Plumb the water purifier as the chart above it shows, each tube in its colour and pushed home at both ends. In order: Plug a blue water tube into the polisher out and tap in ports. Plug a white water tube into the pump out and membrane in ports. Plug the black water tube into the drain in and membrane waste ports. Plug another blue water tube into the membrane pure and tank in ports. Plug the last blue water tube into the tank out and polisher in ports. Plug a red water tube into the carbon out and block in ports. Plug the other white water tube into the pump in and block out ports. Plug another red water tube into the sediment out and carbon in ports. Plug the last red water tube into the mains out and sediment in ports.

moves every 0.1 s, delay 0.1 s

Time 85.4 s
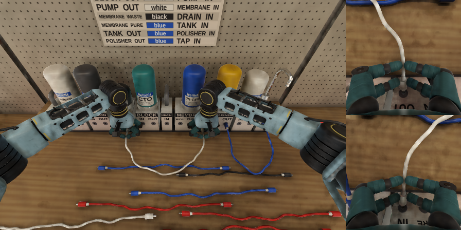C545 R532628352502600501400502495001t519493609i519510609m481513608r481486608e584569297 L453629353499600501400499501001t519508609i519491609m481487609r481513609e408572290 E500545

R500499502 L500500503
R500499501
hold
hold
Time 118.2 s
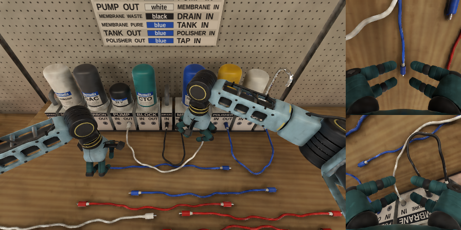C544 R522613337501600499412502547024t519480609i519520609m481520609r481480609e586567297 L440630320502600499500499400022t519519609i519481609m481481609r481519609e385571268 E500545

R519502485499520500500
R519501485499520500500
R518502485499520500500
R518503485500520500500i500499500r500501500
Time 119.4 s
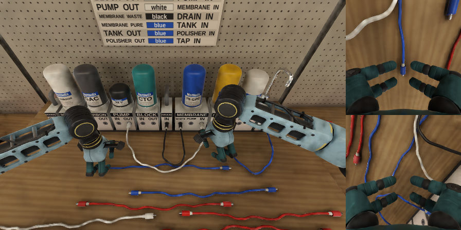C544 R536617325499600497458502591022t519481609i519519609m481519609r481481609e601570287 L440630320502600499500499400022t519519609i519481609m481481609r481519609e385571268 E500545

R513516490500520500500
R512518490500520500500
R512521491500520500500
R511521492500518500500t500501500m500499500
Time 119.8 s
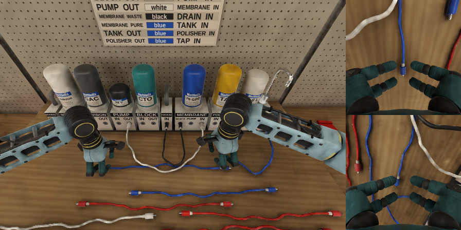C544 R539622322499600498479502598022t519481609i519519609m481519609r481481609e605572283 L440630320502600499500499400022t519519609i519481609m481481609r481519609e385571268 E500545

R509518493500515500500
R506512494500511500500
hold
hold
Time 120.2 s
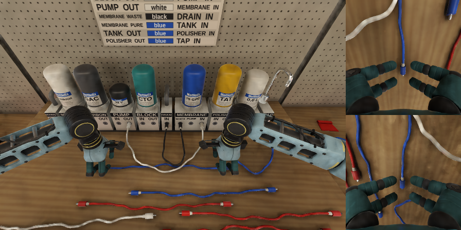C544 R542628321498600498497502600021t519481609i519519609m481519609r481481609e607574280 L440630320502600499500499400022t519519609i519481609m481481609r481519609e385571268 E500545

hold
R500500499
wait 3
R500502499 L500502499
R500505499500501499500 L501504499
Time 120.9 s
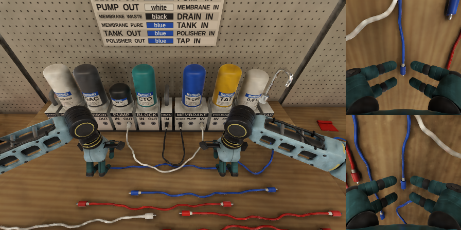C544 R542629320498600498500502600021t519482609i519519609m481518609r481481609e608574279 L440630321502600499500499400022t519519609i519481609m481481609r481519609e385571268 E500545

R499509498 L501508499
R498512498 L501511500
R498514499500501500500 L501513500
R499516499 L501515500
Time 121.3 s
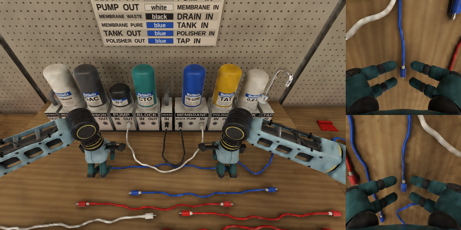C544 R542631320499600498501502600021t519482609i519519609m481518609r481481609e607575280 L441633321502600499500499400022t519519609i519481609m481481609r481519609e386572268 E500545

R500516499 L501515499
R500516498 L500516499
R500515498 L499516499
R500514499 L499515499
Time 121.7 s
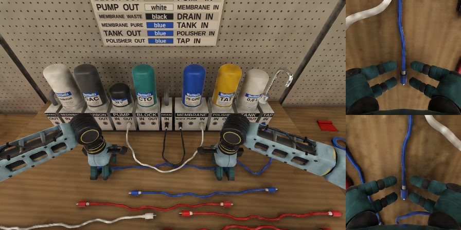C544 R542637320499600498501502600021t519482609i519519609m481518609r481481609e606578279 L441638321502600499500499400022t519519609i519481609m481481609r481519609e387574268 E500545

R500512500 L500512499
R501510500 L500510499
R501507499
hold
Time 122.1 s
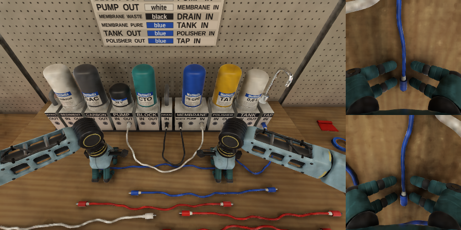C544 R542640320499600498501502600021t519482609i519519609m481518609r481481609e606579279 L441642321502600499500499400022t519519609i519481609m481481609r481519609e387575268 E500545

Lt500499500
Lm500501500
Rr500500501
Rt500499501i500499501 Lm500501501
Rt500504501i500495501m500496501r500505501 Lt500495501i500505501m500505501r500496501
hold
Rt500505500m500495500 Li500505500r500496500
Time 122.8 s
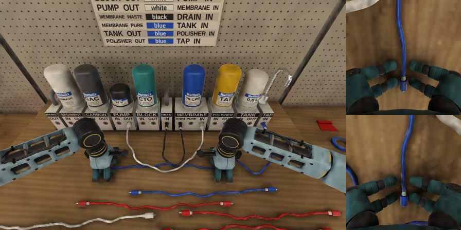C544 R542641321499600498501502600019t519482609i519518609m481518609r481482609e606579279 L441642321502600500500500400020t519518609i519482609m481482609r481518609e387575269 E500545

Rt500505500i500495500m500495500r500505500 Lt500495500i500505500m500505500r500495500
Rt500505500i500495500m500500501r500500501 Lt500495500i500505500m500502500r500495500
Rt500504500m500501500 Lt500495500i500505500m500499500r500501500
Rt500504500i500496500r500499500 Lt500495500i500505500
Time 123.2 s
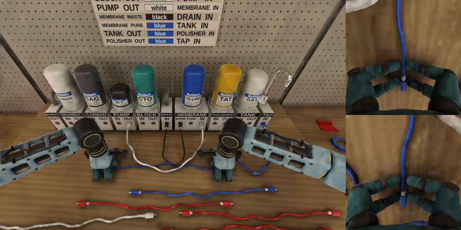C544 R542641321499600498501502600007t519489609i519512609m481514609r481486609e606579279 L440642321502600500500500400007t519511609i519488609m481487609r481514609e387575269 E500545

Rt500504501i500496501 Lt500495500i500505500
Rt500504501i500496501 Lt500497500
Rt500500501i500499500r500501500 Lt500499499i500502499m500503499r500497499
Rt500502499i500497498m500496499r500504499 Lt500498498i500505497m500505498r500494498
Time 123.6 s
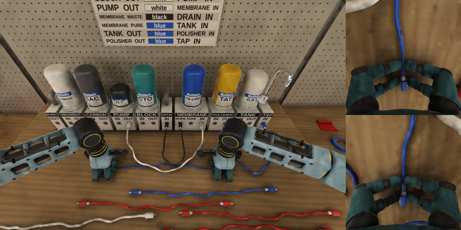C544 R542641321498600498501502600002t519492609i519510609m481515609r481485609e606579279 L440642321502600500500500400001t519508610i519490609m481485609r481515609e387575269 E500545

R501503500t500503498i500495497m500495498r500505498
R501500500t500503498 L500499499r500496498
R501496499 L501495498
R500493497 L500492497
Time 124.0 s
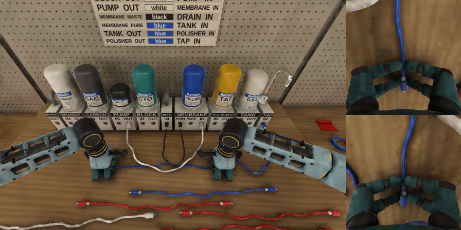C544 R542641321498600498501502600001t519492609i519509609m481514608r481487608e606579279 L441642321502600499500499400001t519508609i519491609m481487608r481513608e387575269 E500545

R500491493 L500491494
R500491488 L500492488i500504497
R500493483 L499494483
R500495479 L499496479
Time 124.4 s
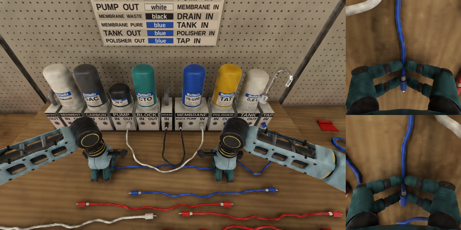C545 R542638319499600498501502600001t519492609i519509609m481514608r481487608e607578278 L440639319502600499500499400001t519509609i519491609m481487608r481513608e386574267 E500545

R501496477 L498497477
R501496476e508495493 L498496476
R501495476 L498495477
R501494479 L500493479
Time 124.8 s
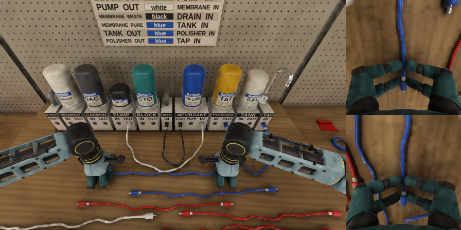C544 R542637312499600498501502600001t519492609i519509609m481514608r481487608e609577276 L440638313502600500500500400001t519509609i519491609m481487608r481513608e383572263 E500545

R501492483 L501490482
R501489487 L501488487
R501487490 L500487491
L500490495
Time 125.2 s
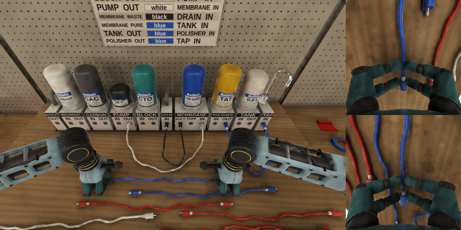C544 R542635306499600498501502600001t519492609i519509609m481514608r481487608e612576274 L440636307502600500500500400001t519508609i519491609m481487608r481513608e381570260 E500545

R501494496
L500498498
hold
hold
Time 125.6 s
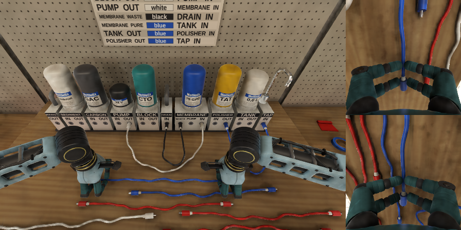C544 R542632305499600498501502600001t519492609i519509609m481514608r481487608e612575273 L440633306502600499500499400001t519508609i519491609m481487608r481513608e381569260 E500545

R499494500500498500500 L503494499500502500500
R498487502500494500500 L506487500500505500500
R495478504500489500500 L509478502500510500500
R493471506500486500500 L512472504500514500500
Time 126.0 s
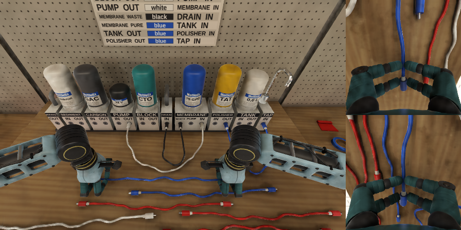C544 R542629306499600498496502600001t519492609i519509609m481514608r481487608e612574275 L441630306502600499496499400001t519508609i519491609m481487608r481513608e381569261 E500545

R492468508500483500500 L513469505500516500500
R492469508500482500500 L514470506500517501500
R492473508500482501500 L516473507500518501500
R492477509499482500500 L517477508500518500500
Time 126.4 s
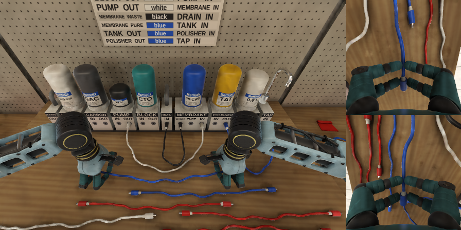C544 R540619308499600498477502597001t519492609i519509609m481514608r481487608e610571278 L446621308501600499478499403001t519508609i519491609m481487608r481513608e383569266 E500545

R492481510499482500500 L517481508500518500500
R492483511500482500500 L516484509500518500500
R492485511500482500500 L516485509500518500500e513498520
R492486511501482500500 L517486510500518500500
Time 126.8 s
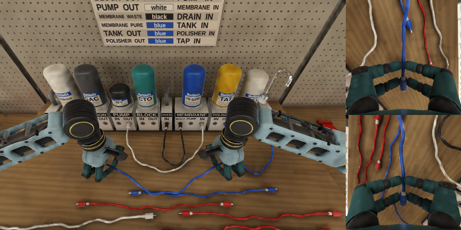C544 R538614311500600497460503592001t519492609i519509609m481514608r481487608e607570281 L450616311501600499461499408001t519508609i519491609m481487608r481513608e386569270 E500545

R492487511501482500500 L518487510500518500500
R492488510501481500500 L518489510501518500500
R492490511500482500500 L519490511501518500500
R491491512501482500500 L519491512501518501500
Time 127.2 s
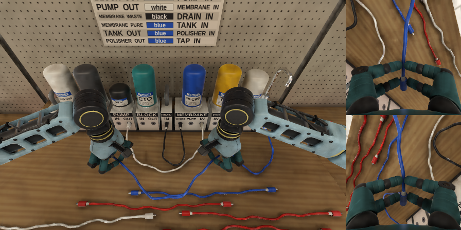C544 R535610315500600497443502582001t519492609i519509609m481514608r481487608e604569285 L456612315500600499443499418001t519508609i519491609m481487608r481513608e390568276 E500545

R490493512501482500500 L520492513501518501500
R489494512501482499500 L520494513501518501500
R491496510501484499500e489494510 L518495511501516500500
R493497508501488500500 L515496508501513500500
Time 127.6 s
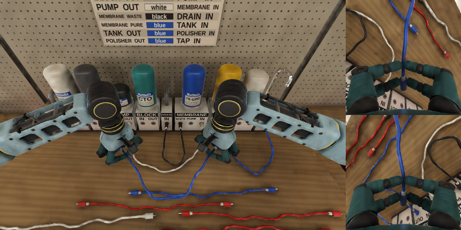C544 R532608319501600498427502569001t519492609i519509609m481514608r481487608e600568288 L462609319499600499428499431001t519508609i519491609m481487608r481513608e396568283 E500545

R496499504501492500500
R498499502 L505499501
hold
hold
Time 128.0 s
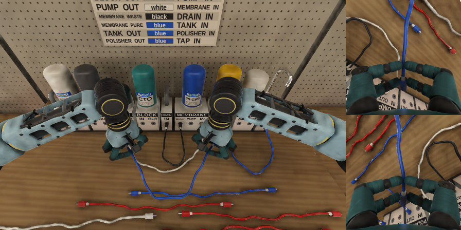C545 R531608321502600499422502562001t519492609i519509609m481514608r481487608e599567290 L465609321499600500422499437001t519508609i519491609m481487608r481513608e399568285 E500545

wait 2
L500499499
hold
L499499499
hold
R499500499
hold
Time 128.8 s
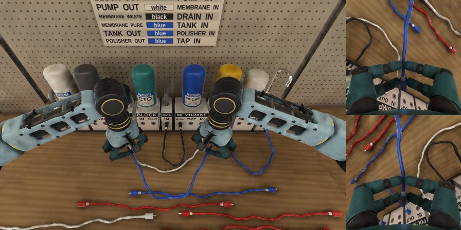C544 R531608321502600499421502562001t519492609i519509609m481514608r481487608e598567290 L465609321499600500422499437001t519508609i519491609m481487608r481513608e399568285 E500545

hold
hold
B500499500
B500492500
B500480500
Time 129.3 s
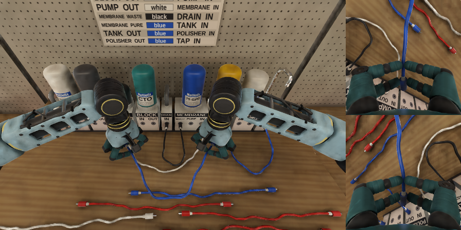C545 R531608321502600499421502562001t519492609i519509609m481514608r481487608e598567290 L465609321499600500422499437001t519508609i519491609m481487608r481513608e400568285 E500545

B500466500
B499454500
B499446500
B499442500
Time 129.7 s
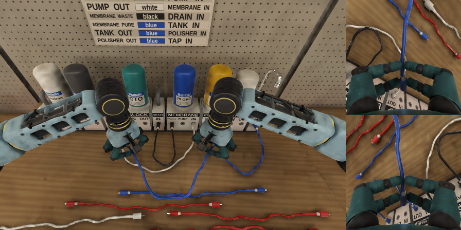C545 R532608321502600499421502562001t519492609i519509609m481514608r481487608e600567290 L466609321499600500422499438001t519508609i519491609m481487608r481513608e402568286 E500545

B500442500
R498499499 B500447501
B499455500
B499467500
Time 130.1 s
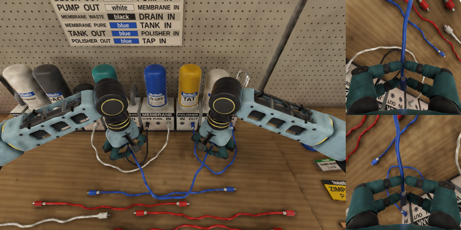C544 R531608321502600499421502562001t519492609i519509609m481514608r481487608e597567290 L464609321499600500422499437001t519508609i519491609m481487608r481513608e399568286 E500545

B500481500
hold
hold
hold
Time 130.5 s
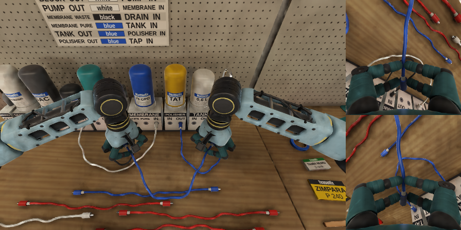C544 R530608321501600499421502562001t519492609i519509609m481514608r481487608e596567291 L464609321498600500422499437001t519508609i519491609m481487608r481513608e397568285 E500545

hold
L504499499500501500500
L503499499
hold
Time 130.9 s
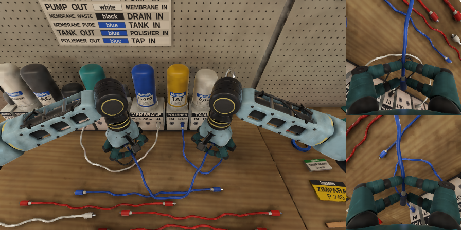C544 R531608321502600499421502562001t519492609i519509609m481514608r481487608e598567290 L465609321499600500422499438001t519508609i519491609m481487608r481513608e400568285 E500545

hold
hold
hold
R500500502500497500500 L502499502500503500500
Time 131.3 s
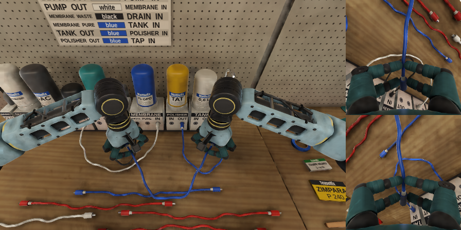C545 R531608321502600499421502562001t519492609i519509609m481514608r481487608e598567290 L465609321499600500421499438001t519508609i519491609m481487608r481513608e400568285 E500545

R498501506500493500500 L503499506500507500500
R496501511500488500500 L506500512500512500500
R495502515501484500500 L508501517501516500500
R495502518501482500500 L508502520501518500500
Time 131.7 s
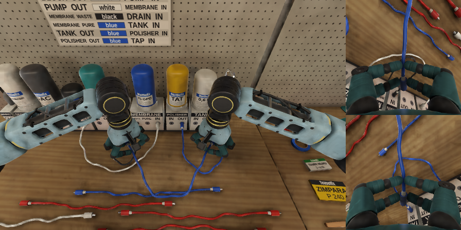C544 R530608323502600499418502557001t519492609i519509609m481514608r481487608e597567291 L465609323499600500418499443001t519508609i519491609m481487608r481513608e401568287 E500545

R495503519501481499500 L508504521501518500500t500497498
R495504519501482499500 L507505521501518500500
R496506519501482500500 L507506521501517500500
R496506519501483500500 L507506521501517500500
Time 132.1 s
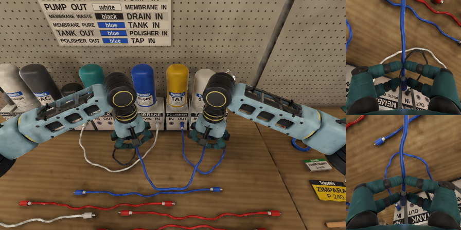C545 R529609329503600500408503539001t519492609i519509609m481514608r481487608e594566293 L468610330499600500408499460001t519508609i519491609m481487608r481513608e405568289 E500545

R496507520501483500500 L507507521501516500500
R495509520501484500500 L507509521501516500500
R494513521501483500500 L506513521501517500500
R494517521501484500500 L505517521501517500500
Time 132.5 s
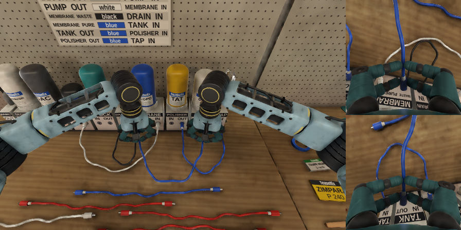C545 R528612336503600500402503521001t519492609i519509609m481514608r481487608e590566295 L470613337499600500402499478001t519508609i519491609m481487608r481513608e409568292 E500545

R494520522501484500500 L504520521501516500500
R494521521501486500500 L503521521501513500500
R495522521501489500500 L502521520501511500500
R496523519 L501522519
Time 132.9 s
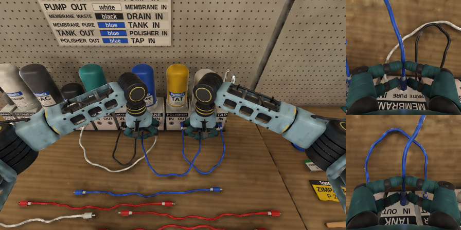C545 R526618343503600501400503503001t519492609i519509609m481514608r481487608e585568297 L472619344499600501400499496001t519508609i519491609m481487608r481513608e414569294 E500545

R498523517 L501522517
R500520514501499500500 L500520513
R501516509 L500517509
R501510505 L500511505
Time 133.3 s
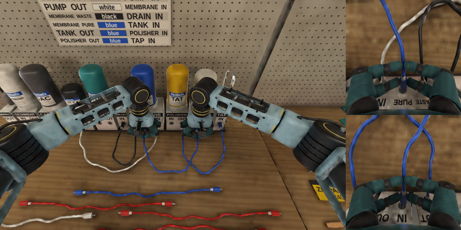C545 R525625349503600501400503498001t519492609i519509609m481514608r481487608e581570298 L472626351499600501400499502001t519508609i519491609m481487608r481513608e418571295 E500545

hold
hold
hold
hold
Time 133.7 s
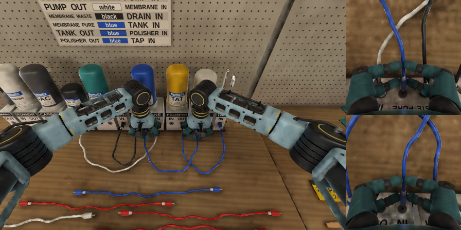C545 R525628351503600502400503497001t519492609i519509609m481513608r481487608e580571298 L472629352499600501400499502001t519508609i519491609m481487608r481513608e419572295 E500545

R501500500 L501499500
R502499502 L503499501
R502499503 L503499503
R501499504 L502499504
R501499505 L500499504
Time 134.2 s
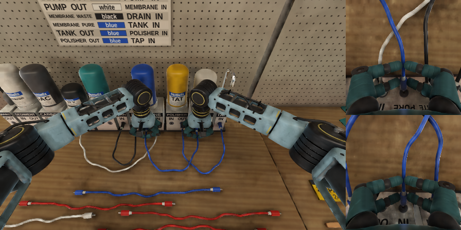C545 R526628352503600502400503497001t519492609i519509609m481513608r481487608e580571298 L473629353499600501400499502001t519508609i519491609m481487608r481513608e420572296 E500545

R500499505 L500499504
R501499504 L500499503
R500499503 L500499503
hold
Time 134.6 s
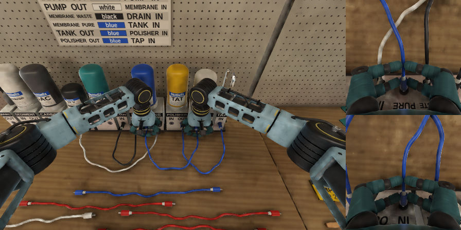C545 R526628354503600502400503497001t519492609i519509609m481514608r481487608e578570299 L473628355499600501400499502001t519508609i519491609m481487608r481513608e421572296 E500545

hold
hold
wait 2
R501500501t500504497i500494496m500494497r500505497 L500500501t500496497i500506496m500505497r500495497
R501500502r500506497 L500500502m500506497r500494497
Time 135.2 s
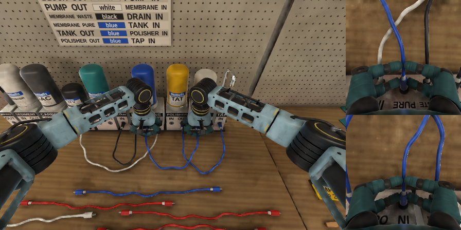C544 R526628354503600502400503497001t519492609i519509609m481513608r481487608e578570299 L473628355499600502400499502001t519508609i519491609m481487608r481513608e422572297 E500545

R500500503 L500500503
R500499503 L500501504
R500499504 L500501505i500506496
R501500505 L501500506t500497498i500504497m500503498r500497498
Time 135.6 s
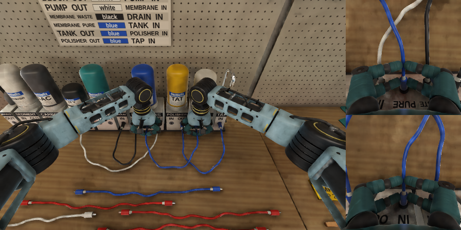C544 R526628355503600502400503497001t519492609i519509609m481513608r481488608e578570300 L473629356499600502400499502001t519508609i519491609m481488608r481513608e422572298 E500545

R501500506 L500500506r500496498
R500500507 L500500507t500496498i500505497m500504498
R500500507 L500500507t500496497i500506496m500505497r500495497
R500500508 L500500508r500494497
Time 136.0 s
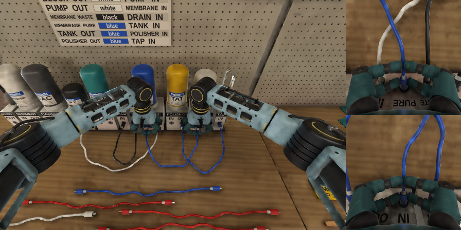C544 R526627357503600502400503497001t519492609i519509609m481513608r481488608e577570301 L473628358499600502400499502001t519508609i519491609m481488608r481513608e423572299 E500545

R500501508t500505497 L500500509t500495497i500507496
R500501508t500503498i500496497m500497498r500503498 L500501508t500496497i500506496
L500500506t500497498i500505497m500503498r500496498
Lm500504498r500495498
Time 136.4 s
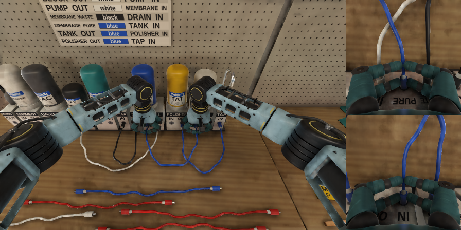C544 R526627358503600502400503497001t519492609i519509609m481513608r481488608e575570301 L473628359499600502400499502001t519508609i519491609m481488608r481513608e424571299 E500545

Lt500496497i500506496r500494497
Lt500495497i500507496m500505497
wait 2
R501501503 L500501503i500507495
R501500501 L500501502
R501501499 L500501500
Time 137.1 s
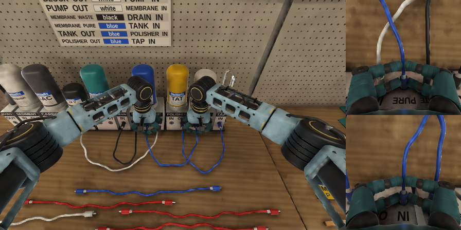C544 R526627358503600503400503497001t519492609i519509609m481513608r481488608e576570301 L473628359499600502400499502001t519508610i519491609m481489608r481513608e424571299 E500545

R501501497 L500501498t500497498i500505497m500503499r500496498
R501500496 L500501497
R501500495 L500501496
L500501496499501500500
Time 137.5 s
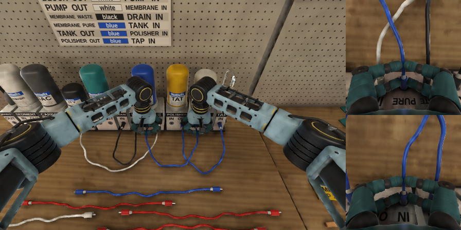C544 R526627356503600503400503498001t519492609i519509609m481513608r481488608e577570300 L473628358499600502400499501001t519508610i519491609m481488608r481513608e423571298 E500545

hold
hold
hold
R500500498t500502498i500497498m500497499 L500500498t500498498i500504497m500502499
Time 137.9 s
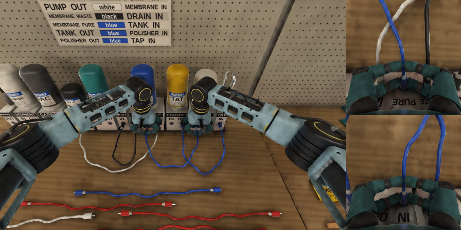C545 R526627355503600502400503497001t519492609i519509609m481513608r481488608e577570299 L473628356500600502400500502001t519508610i519491609m481488608r481513608e422571296 E500545

Rt500498499i500501499m500500499r500499500 L500499499t500502499i500499499m500499500r500499500
Rt500493500i500506500m500503501r500497501 Lt500507499i500494499m500496500r500503500
Rt500492500i500507500m500504501r500496501 Lt500508500i500493500m500495501r500504501
Rt500493500i500507500r500496501 Lt500507500i500493500
Rt500497500i500504500 Li500496500
